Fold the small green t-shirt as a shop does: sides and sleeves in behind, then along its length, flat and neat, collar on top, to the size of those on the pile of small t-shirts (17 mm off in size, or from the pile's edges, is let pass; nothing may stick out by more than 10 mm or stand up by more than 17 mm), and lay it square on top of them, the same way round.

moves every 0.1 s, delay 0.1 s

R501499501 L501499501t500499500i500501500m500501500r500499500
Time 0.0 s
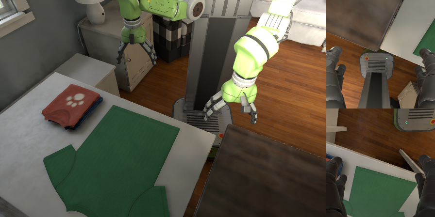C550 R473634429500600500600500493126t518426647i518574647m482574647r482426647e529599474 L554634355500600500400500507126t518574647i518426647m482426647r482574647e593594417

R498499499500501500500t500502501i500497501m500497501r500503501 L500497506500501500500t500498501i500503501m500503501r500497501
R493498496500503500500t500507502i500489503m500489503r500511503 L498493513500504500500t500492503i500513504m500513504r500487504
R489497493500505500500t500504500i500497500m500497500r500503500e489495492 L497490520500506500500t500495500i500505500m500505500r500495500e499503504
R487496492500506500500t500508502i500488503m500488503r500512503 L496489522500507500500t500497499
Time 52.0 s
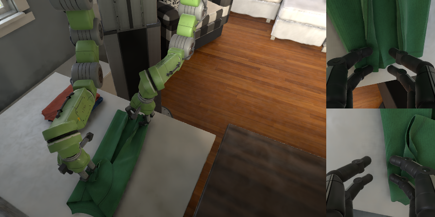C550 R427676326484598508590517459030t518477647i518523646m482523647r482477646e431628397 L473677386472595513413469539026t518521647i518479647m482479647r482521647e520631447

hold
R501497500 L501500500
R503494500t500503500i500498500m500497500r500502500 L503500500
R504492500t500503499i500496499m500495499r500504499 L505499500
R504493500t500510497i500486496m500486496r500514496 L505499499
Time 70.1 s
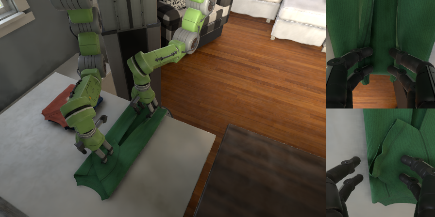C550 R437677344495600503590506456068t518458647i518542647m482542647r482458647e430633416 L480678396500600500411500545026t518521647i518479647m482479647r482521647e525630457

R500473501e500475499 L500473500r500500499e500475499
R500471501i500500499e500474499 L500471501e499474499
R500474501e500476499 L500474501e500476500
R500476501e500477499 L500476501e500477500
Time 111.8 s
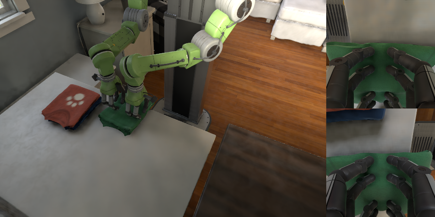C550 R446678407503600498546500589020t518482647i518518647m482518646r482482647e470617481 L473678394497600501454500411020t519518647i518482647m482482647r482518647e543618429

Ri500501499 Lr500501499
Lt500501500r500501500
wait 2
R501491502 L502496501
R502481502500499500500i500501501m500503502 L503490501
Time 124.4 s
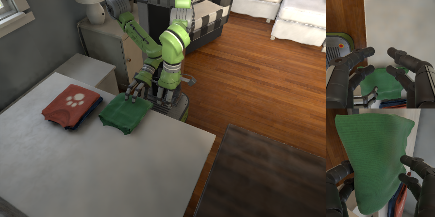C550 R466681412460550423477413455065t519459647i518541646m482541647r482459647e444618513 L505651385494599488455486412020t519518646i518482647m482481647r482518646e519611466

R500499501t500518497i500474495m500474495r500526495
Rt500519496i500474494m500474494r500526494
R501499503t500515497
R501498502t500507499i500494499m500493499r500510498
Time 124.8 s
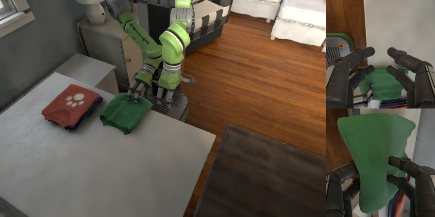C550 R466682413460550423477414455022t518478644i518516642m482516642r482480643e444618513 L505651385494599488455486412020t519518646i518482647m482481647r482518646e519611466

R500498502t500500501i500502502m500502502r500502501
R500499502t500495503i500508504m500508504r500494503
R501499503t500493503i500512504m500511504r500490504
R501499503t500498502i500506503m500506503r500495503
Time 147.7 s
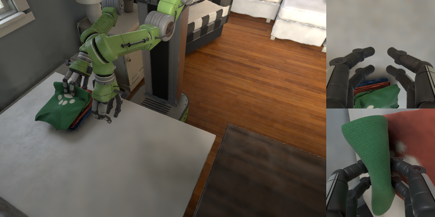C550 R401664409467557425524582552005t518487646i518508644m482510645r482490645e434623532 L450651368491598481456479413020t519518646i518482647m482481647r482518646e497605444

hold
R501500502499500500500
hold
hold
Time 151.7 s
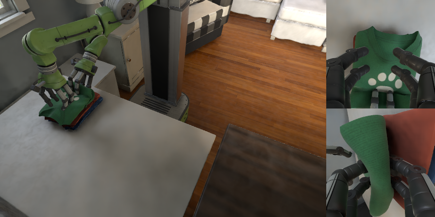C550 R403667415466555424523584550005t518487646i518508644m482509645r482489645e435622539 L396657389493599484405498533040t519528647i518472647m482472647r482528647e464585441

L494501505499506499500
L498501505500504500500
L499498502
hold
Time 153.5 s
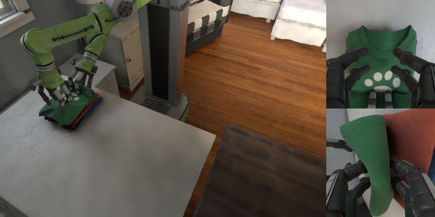C550 R403667415466555424523584550005t518487646i518508644m482510645r482489645e435622539 L393658391493599485409500541042t519529647i518471647m482471647r482529647e462583442

R502499502 L502502502t500507500i500492500m500492500r500508500
L501503501t500503500i500496500m500496500r500504500
L501505501t500508500i500491500m500491500r500509500
R501500501 L501505500t500503500i500497500m500497500r500504500
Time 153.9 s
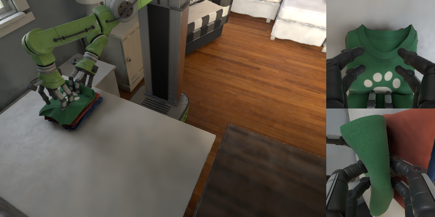C550 R404667415466554423522584549005t518487646i518508644m482510645r482489645e435622539 L393659391493599485409500541058t519537647i518463647m482463647r482537647e462584442

L502506500t500508500i500492500m500492500r500508500
L502506500t500511500i500489500m500489500r500511500
L502507501t500516500i500484500m500484500r500516500
L501506501t500513500i500487500m500487500r500513500
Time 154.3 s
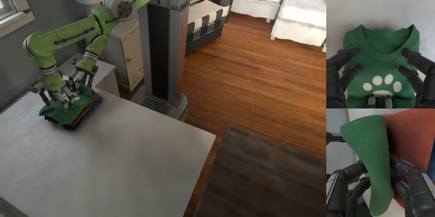C550 R404667415466554423522584549005t518487646i518508644m482509645r482489645e435622539 L393662391493599485409500541074t519545647i518455647m482455647r482545647e461584442

L501506501
L501506501
L501505501
L502505501
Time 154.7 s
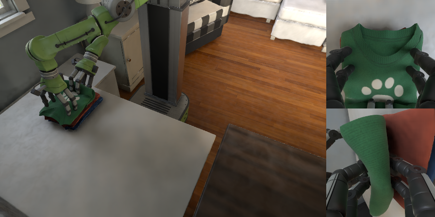C550 R404667415466554423522584549005t518487646i518508644m482509645r482489645e435622539 L393665391493599485409500541099t519558647i518443647m482443647r482557647e460583441

L502504501
L502502500
L502502501m500499500
L502502501
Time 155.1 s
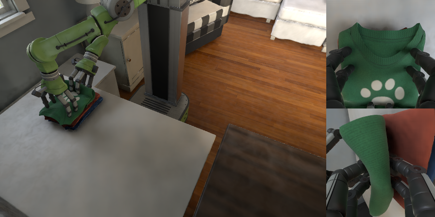C550 R404667415466554423522584549005t518487646i518508644m482509645r482489645e435622539 L393667391493599485409500541099t519558647i518443647m482443647r482557647e460582441

Lm500498499r500501499
hold
hold
R501496500501500500500t500514494i500482492m500481491r500520491
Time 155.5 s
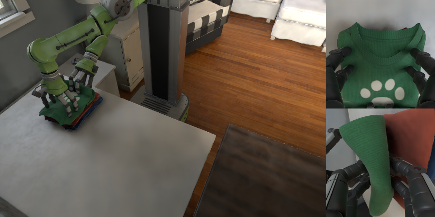C550 R404667415466554423522584549005t518487646i518508644m482509645r482489645e435622539 L393667391493599485409500541099t519558647i518443647m482442646r482558646e460582441

R501493499t500507497i500493497m500491496r500510496
R500492497t500499500i500505501m500504501r500497500 Lr500502501
R500494497t500497501i500509502m500507502r500494501
R500494498t500491501i500515502m500513502r500487501
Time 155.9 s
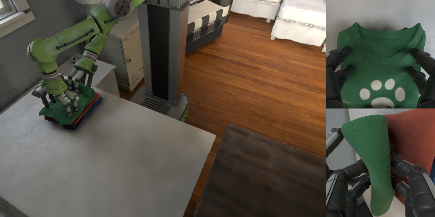C550 R403665414466555424522584550009t518485646i518511645m482512646r482488646e435622539 L393667391493599485409500541099t519558647i518443647m482442646r482558646e460582441

R500494498t500495501i500509502m500508501r500492501 Lm500498500
R499495497t500493500i500510500m500510500r500492500 Lr500501500
R499495497t500499500i500501500m500502500r500499500
R500494497t500494500i500505500m500506500r500494500
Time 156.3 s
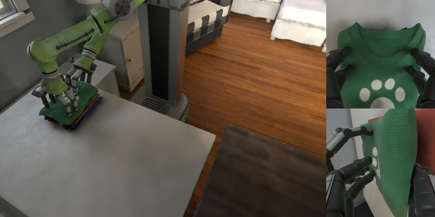C550 R403663413466555424522584550029t518478647i518523647m482523647r482478647e435622538 L393667391493599485409500541099t519558647i518443647m482442646r482558647e460582441

R500494497t500498500i500501500m500501500r500498500 Lm500499501
R500494497t500493500i500506500m500506500r500493500
R500495498t500499500i500501500m500501500r500499500
R500496500t500494500i500506500m500506500r500494500
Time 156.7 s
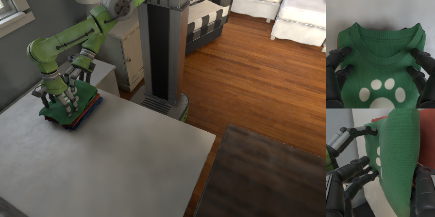C550 R403661412466555424522584550038t518473647i518527647m482527647r482473647e435622536 L393667391493599485409500541099t519558647i518443647m482442647r482558647e460582441

R501497503t500490500i500510500m500510500r500490500
R503499507t500487500i500513500m500513500r500487500
R505500509
R506500511m500506499
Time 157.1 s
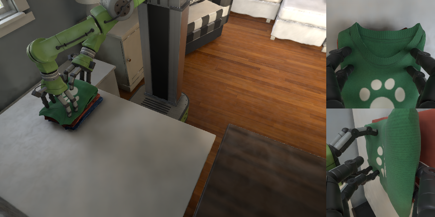C550 R403660414466555424522584550059t518462647i518537647m482537647r482463647e435622537 L393667391493599485409500541099t519558647i518443647m482442647r482558647e460582441

R507501512 Lm500499500
R507501512 Lm500499499r500501499
R506501513r500499500
R506500513
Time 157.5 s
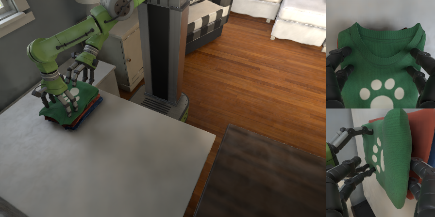C550 R405660419466555424522584550065t518459647i518541647m482541646r482460647e435621542 L393667391493599485409500541099t519558647i518443647m482442647r482558646e459582441

R507500513
R507499513 Lr500501500
R507500514
R507499513
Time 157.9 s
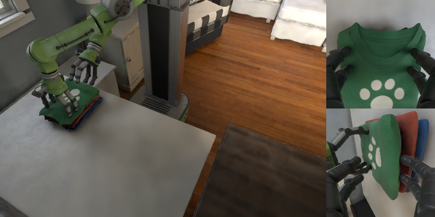C550 R408660424466555424522584550065t518459647i518541647m482541646r482459647e435620548 L393667391493599485409500541099t519558647i518443647m482442646r482558646e460582441

R507499513 Lr500501501
R507497512
R507498513
R507496512
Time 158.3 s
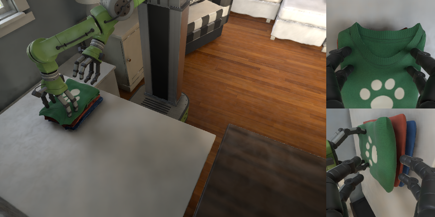C550 R410660430466555424522584550065t518459647i518541647m482541646r482459647e434618553 L393667391493599485409500541099t519558647i518443647m482442646r482558647e459582441

R505496511
R503496506
R502499502 Lm500499501
hold
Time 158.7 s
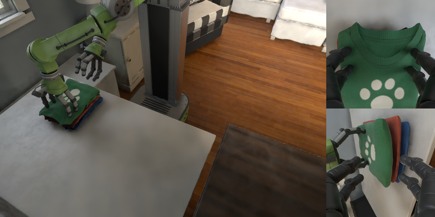C550 R412659433466555424522584550065t518459647i518541647m482541646r482459647e433617558 L393667391493599485409500541099t519558647i518443647m482442646r482558647e460582441

R501500500
Lm500499500
L502501501
L502497501499500500500
L502491501
L503486502
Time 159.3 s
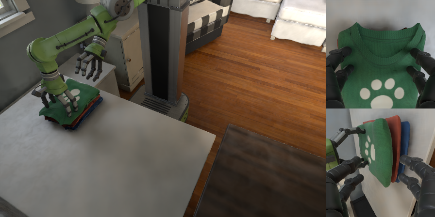C550 R412659433466555424522584550065t518459647i518541647m482541646r482459647e433617558 L393666391493598484409500541099t519558647i518443647m482442647r482558647e460582441

L503482502
L503480503m500501500r500499500
L503478502
L503477502
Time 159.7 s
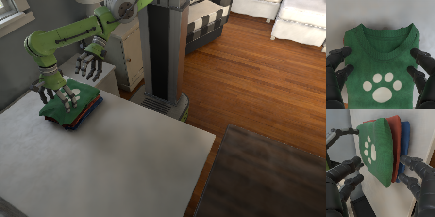C550 R412659433466555424522584550065t518459647i518541647m482541646r482459647e433617558 L394660392493598484409500541099t519558647i518443647m482441647r482559647e463585443

L502477501
L502479501
L502481501
L503484501
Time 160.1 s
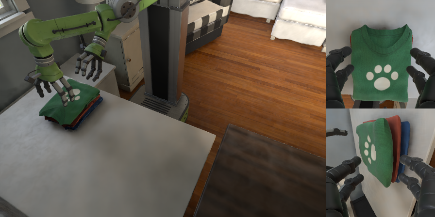C550 R412659433466555424522584550065t518459647i518541647m482541646r482459647e433617558 L394651392493598484409500541099t519558647i518443647m482442647r482558647e464585444

L502486501
L502492501
hold
hold
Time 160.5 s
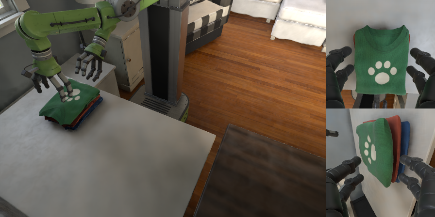C550 R412659433466555424522584550065t518459647i518541647m482541646r482459647e433617558 L394645393493598484409500541099t519558647i518443647m482442647r482558647e464584444

hold
R499496499 L501501501t500499500
R498492498501500500500 L501503501t500493501i500508501m500509501r500491501
R496489498502500500500 L501505502t500498500i500501500m500502500r500499500
R495489497502500499500 L501506502t500494500i500505500m500506500r500494500
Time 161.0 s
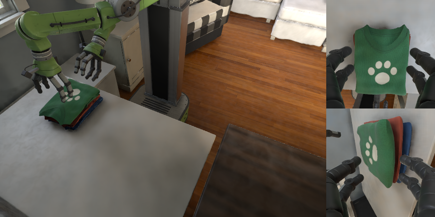C550 R411658433466555424522583551065t518459647i518541647m482541646r482459647e434617557 L394646393493598484409500541097t519557647i518444647m482443647r482557647e464584444

R493489496502500499500 L500507503t500492499i500508499m500508499r500492499
R492488495503500499500 L500507503t500491499i500509499m500510499r500490499
R491490495503500499500 L500508502t500493500i500510500m500511500r500489500
R490491494503500499500 L501508502t500494500i500512500m500512500r500488500
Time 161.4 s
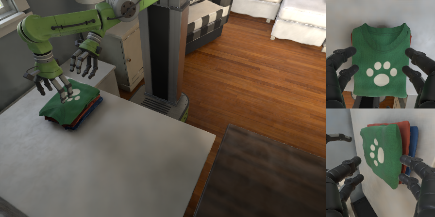C550 R408653431467558426523581554065t518459647i518541647m482541646r482459647e436617554 L394649394493598484409500541079t519547646i518452647m482453647r482548647e464585445

R488495494503500498500 L501509502t500495500i500512500m500512500r500488500
R486497493504500498500 L501509502t500494500i500512500m500512500r500488500
R483499492504500498500 L501510502t500492500i500512500m500512500r500488500
R481498490504500499500 L501510502500499500500t500488500i500512500m500511500r500488500
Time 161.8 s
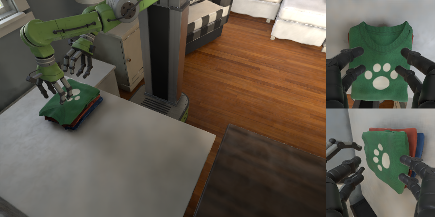C550 R402651428468563429525578557065t518459647i518541647m482541646r482459647e438618548 L394654394493598484409500541060t519541646i518465647m482466647r482535647e464586445

R482499491504500499500 L501510501t500488500i500506500m500505500r500495500
R484498492504500498500 L501510501t500488500i500505500m500504500r500495500
R487499494504500498500 L501509501t500495499i500510498m500510498r500490498
R491499495504500499500 L502508501t500499500i500502500m500502500r500498500
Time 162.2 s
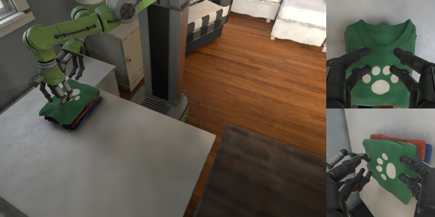C550 R394651424470567432527574562065t518459647i518541647m482541646r482459647e438620539 L394658394494599484408501540036t519527647i518475647m482475647r482525647e463586445

R496502497 L502508501t500497499i500505499m500504499r500496499
R499505499501501500500 L502508500t500498501i500497501m500497501r500503501
R501510501 L501507500
R501512500 L501506500
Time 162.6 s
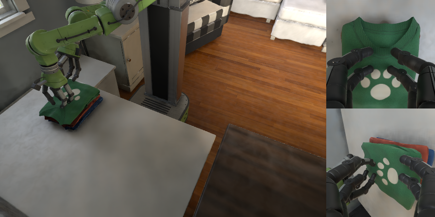C550 R392652423471570435528571564065t518459647i518541647m482541646r482459647e437620535 L394662395494599484408501540027t519523646i518480646m482480646r482520646e463587445

R501512500 L501505501
R501511501 L501504501i500499500r500501500
R502506501 Lm500499500
hold
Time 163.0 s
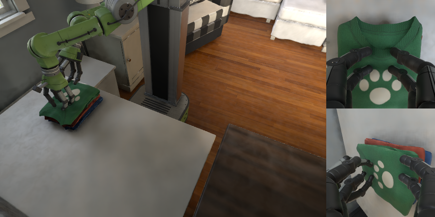C550 R392658423471571435529571565065t518459647i518541647m482541646r482459647e437621535 L394665394494598484408500540030t519523647i518477647m482478647r482522647e462587444

R501499500 Lm500499500
hold
R501500500 L502500500
R501501500 L502501500
R501503500 L502503501
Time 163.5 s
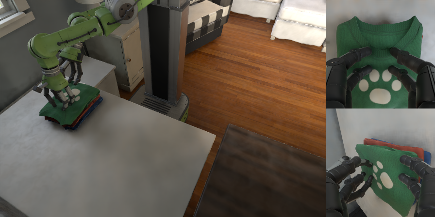C550 R392658423471570435528571564065t518459647i518541647m482541646r482459647e437621535 L394665394493598484408500540030t519523647i518477647m482477646r482522647e462587444

R501504500 L502504501500501501500
R501505501 L502505501
R501505501501499500500 L502505501
R500504500 L502505501m500498501
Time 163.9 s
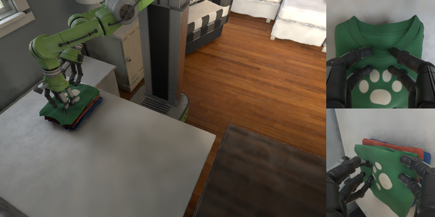C550 R392660423471570435528571564065t518459647i518541647m482541646r482459647e437621535 L394666394493598484409500541030t519523647i518477647m482478646r482522646e463587444

R500502500500500500500
Lr500502501
Ri500501500
Ri500501500m500501501
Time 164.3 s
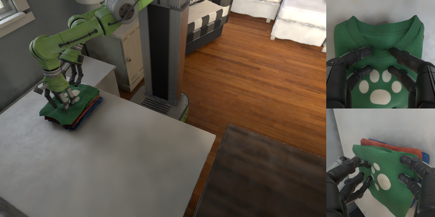C550 R392661423471571436528571565064t518459647i518540647m482540647r482459647e437621535 L394667394492598484409500541030t519523647i518477647m482477646r482522646e462587444

Ri500501499
Lr500503501
Ri500502499
hold
Ri500502500m500502500
R501497500 L502501502m500497502r500503501
R501493500 L502497502i500500499
R501489500i500502501 L502493502
R501487501i500501501 L502489501t500502500i500498500m500496501r500505501
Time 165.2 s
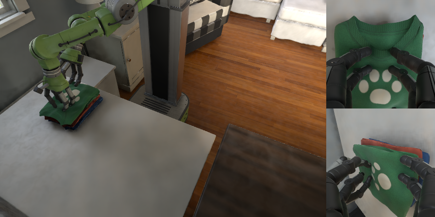C550 R392660423471571436528570565066t518459647i518541646m482541647r482459647e437621535 L394666395493598484409500541030t519523647i518477647m482477647r482523647e463587444

R501487501i500499501m500500499 L502485501500500500500t500504500i500495501m500493500r500507501
R501487501i500499500m500499500 L502483500t500502500i500498501m500497500r500502500
R502488501500500499500i500499500 L502483500t500506500i500494500m500495499r500504499
R504491502 L502483500t500502500i500498500m500501499r500499499
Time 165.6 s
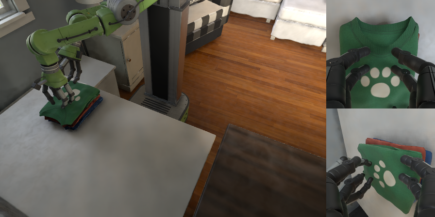C550 R392655423471571435528571565066t518459647i518542647m482541646r482459647e437620535 L394661395493598484409500541036t519526647i518474647m482471648r482528648e464588445

R507492502 L501484500t500507500i500493500m500495499r500505500
R510493502 L501484499t500501500i500498500m500499500r500501500
R512494503 L502484499t500506500i500493500m500494500r500507500
R513496503 L502486499t500501500i500498500m500499500r500502500
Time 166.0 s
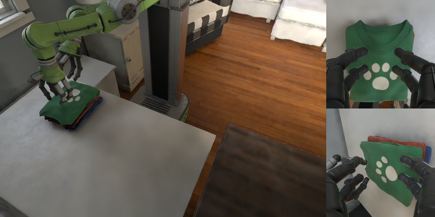C550 R394651424472571436529570565066t518459647i518541647m482541647r482459647e437620536 L394654394493598484409500541046t519531647i518469647m482469647r482531647e464587445

R512497503 L502489499t500507500i500493500m500493500r500507500
R511498502 L502490499t500511500i500489500m500489500r500510500
R507499501 Lt500514500i500486500m500485500r500514500
L501498500
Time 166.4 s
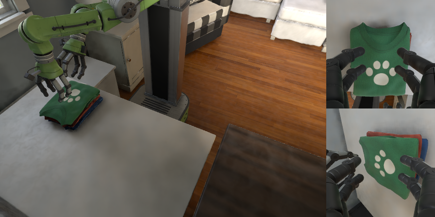C550 R398650425472571436529570565066t518459647i518541647m482541647r482459647e437619538 L394649394493598484409500541058t519538647i518463647m482463647r482537647e465586445

hold
hold
R505499499498500501500 L501502500m500500499
R509499497497499502500 L501504499t500503500i500497500m500497500r500503500
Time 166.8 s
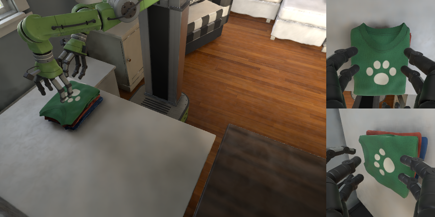C550 R399650425472571436529570565066t518459647i518541647m482541647r482459647e437619538 L394649394493598484409500541078t519547647i518453647m482452647r482547647e464585445

R512500495497499502500 L501506498
R513501494497499502500 L500507498i500497500m500497500r500503500
R515501492496498502500 L500508498t500503500i500496500m500497500r500504500
R516500492495498502500 L501510499i500497500r500503500
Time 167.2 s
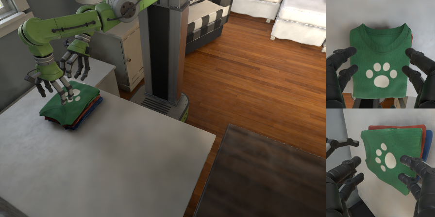C550 R403650423471568432526574562066t518459647i518541647m482541647r482459647e436620540 L394651393493598484409500541083t519550647i518450647m482450647r482550647e464585444

R516501491495498502500 L501510499500500500500t500506500i500494500m500495500r500506500
R517501490495498502500 L501511499
R518502488 L500510499
R518503487 L501511500
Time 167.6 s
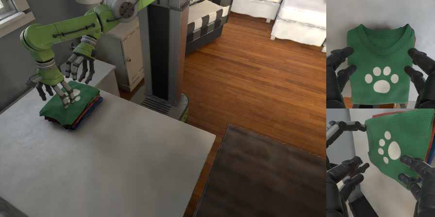C550 R409651418471562427523579558066t518459647i518541647m482541647r482459647e435620540 L394656392493599485409500541094t519555647i518445647m482446647r482555647e463585443

R516503488 L501511501
R513504490500499500500 L501510501
R509506494 L501509501
R505509498 L502508501
